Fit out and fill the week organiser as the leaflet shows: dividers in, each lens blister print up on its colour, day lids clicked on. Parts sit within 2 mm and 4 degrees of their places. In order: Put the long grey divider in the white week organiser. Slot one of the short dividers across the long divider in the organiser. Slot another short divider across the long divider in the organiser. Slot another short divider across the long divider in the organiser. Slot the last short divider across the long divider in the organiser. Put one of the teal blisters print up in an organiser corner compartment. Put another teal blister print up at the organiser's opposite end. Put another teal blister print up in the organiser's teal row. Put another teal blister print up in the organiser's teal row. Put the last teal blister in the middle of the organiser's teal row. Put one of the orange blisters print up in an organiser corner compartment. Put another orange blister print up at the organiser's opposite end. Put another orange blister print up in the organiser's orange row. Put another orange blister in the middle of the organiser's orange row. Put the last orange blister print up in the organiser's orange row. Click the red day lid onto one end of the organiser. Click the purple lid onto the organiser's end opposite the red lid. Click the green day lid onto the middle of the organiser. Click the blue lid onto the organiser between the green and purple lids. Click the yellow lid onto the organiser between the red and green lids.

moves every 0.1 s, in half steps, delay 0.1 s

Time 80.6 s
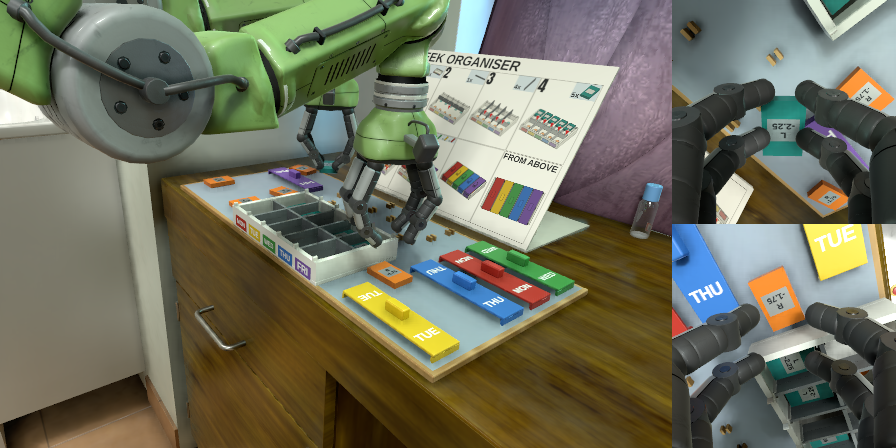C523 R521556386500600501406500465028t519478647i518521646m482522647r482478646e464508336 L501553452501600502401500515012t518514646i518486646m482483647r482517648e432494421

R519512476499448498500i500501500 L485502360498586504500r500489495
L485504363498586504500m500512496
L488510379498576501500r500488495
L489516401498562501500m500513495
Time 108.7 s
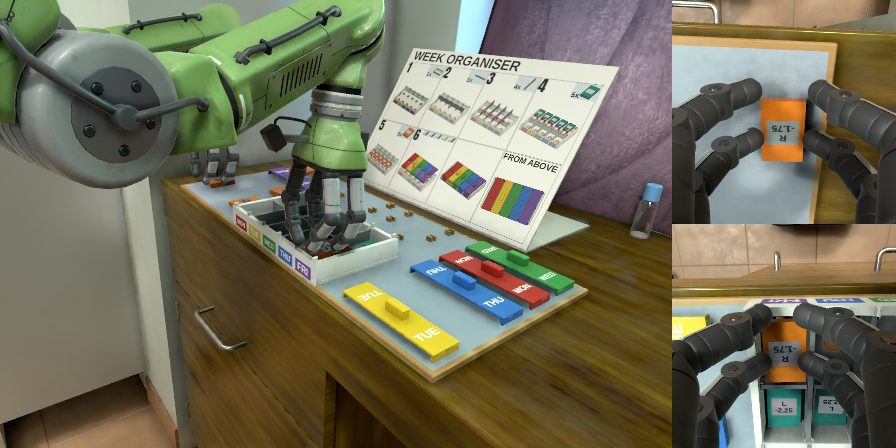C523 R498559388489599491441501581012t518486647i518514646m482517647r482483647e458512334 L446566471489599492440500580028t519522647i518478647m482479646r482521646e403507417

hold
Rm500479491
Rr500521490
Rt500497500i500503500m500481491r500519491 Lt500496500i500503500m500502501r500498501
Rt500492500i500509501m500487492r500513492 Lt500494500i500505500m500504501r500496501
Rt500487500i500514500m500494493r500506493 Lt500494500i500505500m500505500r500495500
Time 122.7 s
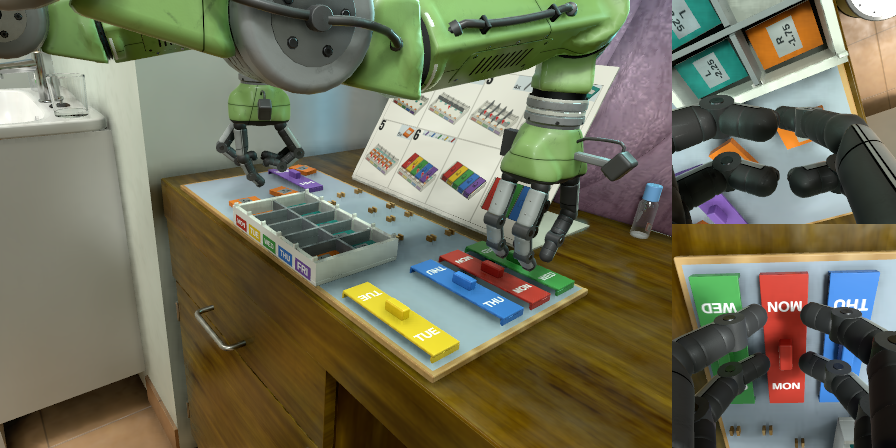C523 R560557379500600500419500441020t518482647i518518647m482518646r482482646e491496343 L474556436499600500402499480000t500500647i518489609m482489608r482511608e403499407

Lt507533508i500480531m500480531r500520531
Lt512554504i500454536m500454537r500546537
Lt513554498i500445524m500445524r500555524
Lt508538493i500462507m500462507r500538507
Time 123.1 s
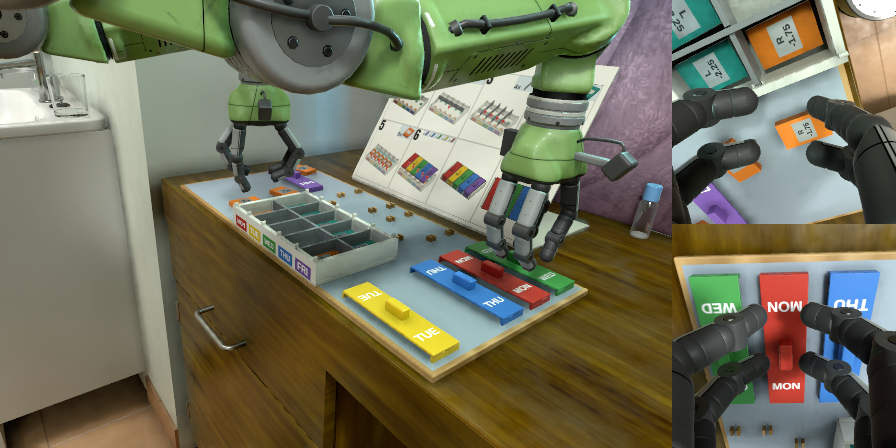C523 R560557379500600500419500441020t518482647i518518647m482518646r482482646e491496343 L474556436499600500402499480049t507534654i518468640m482468640r482532640e403499406

Lt506521494i500480499m500480499r500520499
Lt504509496
Lm500496499r500504499
L497498500500496500500t501497500i500502500m500502500r500498500
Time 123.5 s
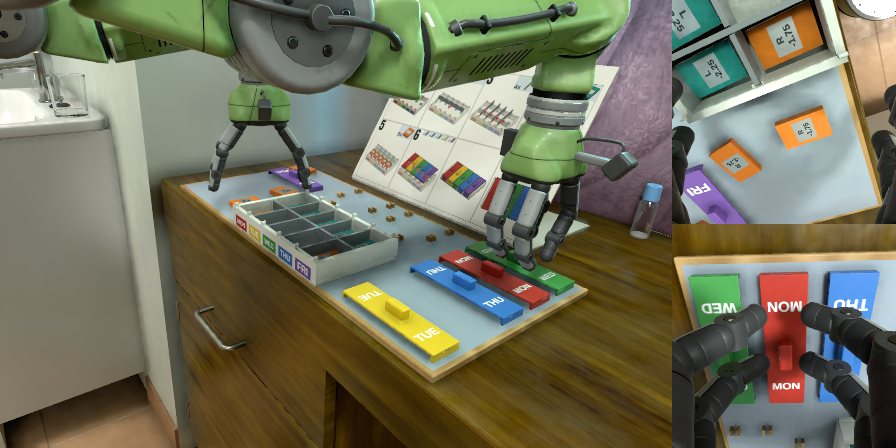C523 R560557379500600500419500441020t518482647i518518647m482518646r482482646e491496343 L474556436499600500402499480126t518573647i518426647m482427647r482574647e403499406

L495498504502472499500t500491500i500509500m500509500r500491500
L494498511502446499500t500487500i500511500m500511500r500489500
L492500518500420500500t500490499i500510499m500510499r500490499e501500504
Re501496502 L490498522500404500500t500493499i500510499m500510499r500490499e502506506
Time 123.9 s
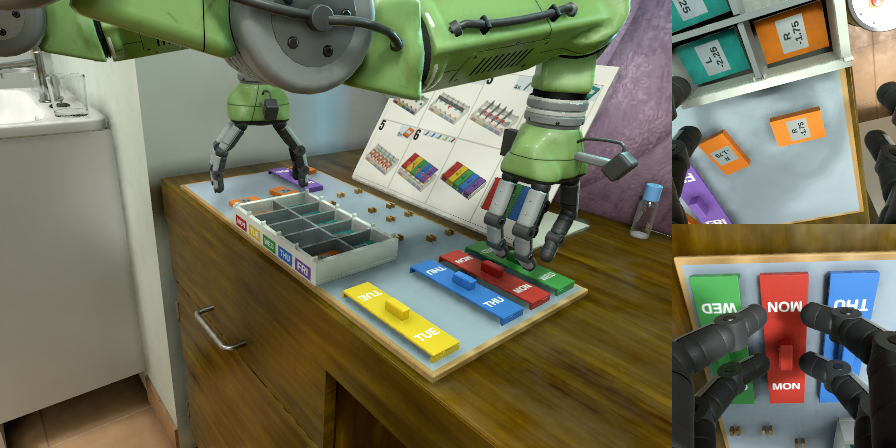C523 R560557379500600500419500441020t518482647i518518647m482518646r482482646e491496343 L474556437500600500407500462113t518564647i518435647m482435647r482565647e403498406

L490498522500396500500t500495500i500511500m500511500r500489500e501504504
L491498523502394499500t500495500i500512500m500512500r500488500e501500504
L490502522502392499500t500495500i500512500m500512500r500488500e501500504
L490500522502394499500t500493500i500511500m500512500r500488500e501502504
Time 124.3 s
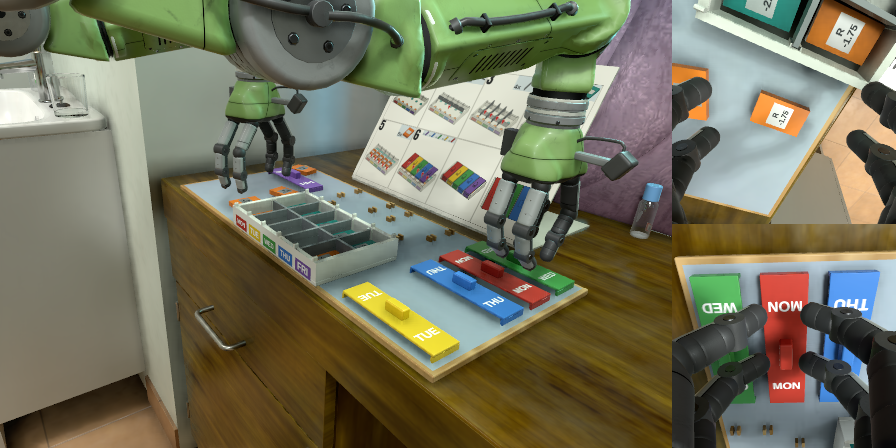C523 R560557379500600500419500441020t518482647i518518647m482518646r482482646e491496343 L472556441500600500455500411091t518556647i518448647m482449647r482552647e403498407

L490500522502394499500t500492500i500512500m500512500r500488500e502502506
L490504522500396500500t500491500i500512500m500512500r500488500
L492508518500410500500t500491500i500512500m500512500r500488500
L494508511500428500500t500491500i500512500m500512500r500488500
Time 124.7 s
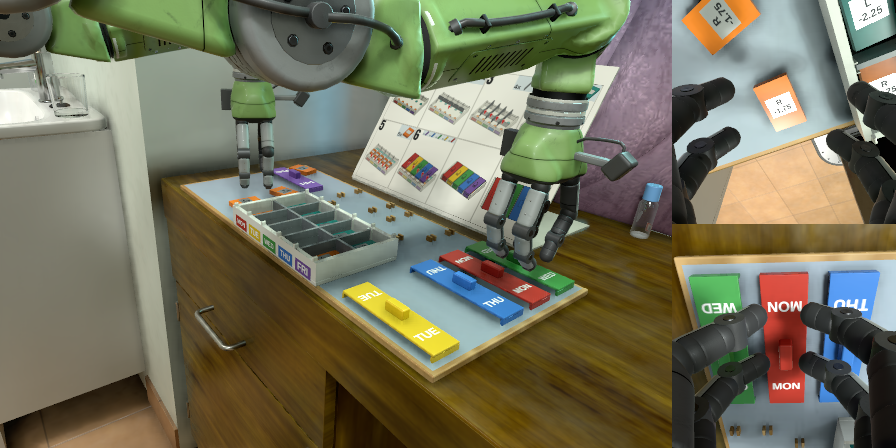C523 R560557379500600500419500441020t518482647i518518647m482518646r482482646e491496343 L470557447500600500536500407063t518544646i518465647m482465647r482535647e403498409

L495506504502458499500t500490500i500512500m500511500r500489500
L498502501502484499500t500488500i500506500m500505500r500495500
Lt500488500i500504500m500504500r500496500
L499498498m500501500r500499500
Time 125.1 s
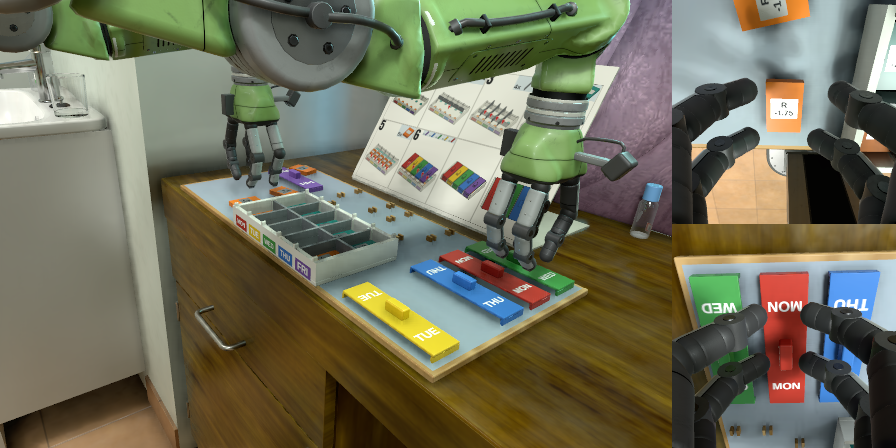C523 R560557379500600500419500441020t518482647i518518647m482518646r482482646e491496343 L470558448500600500559500419041t518533647i518476647m482476647r482524647e403497409

Lt500498499i500508498m500508498r500492498
Lt500499500i500501500m500501500r500499500
L499504498t500499500i500501500m500501500r500499500
L500520500t500494499i500506498m500505498r500495498
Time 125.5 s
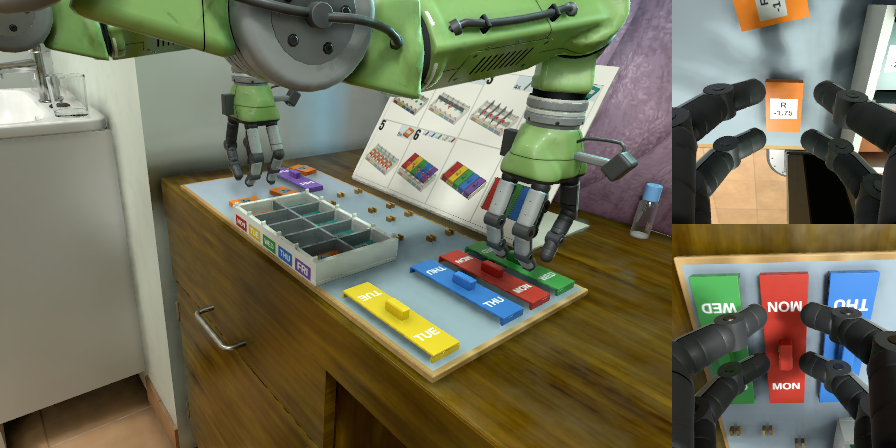C523 R560557379500600500419500441020t518482647i518518647m482518646r482482646e491496343 L470558448500600500559500419029t518526646i518481646m482480646r482520646e403497408

L500530500498502501500t500498500i500498500m500498500r500501500
L497522500t500499500i500501500m500502500r500498500
L497510500t500500501i500495501m500496501r500504501
L499512498i500497501r500503501
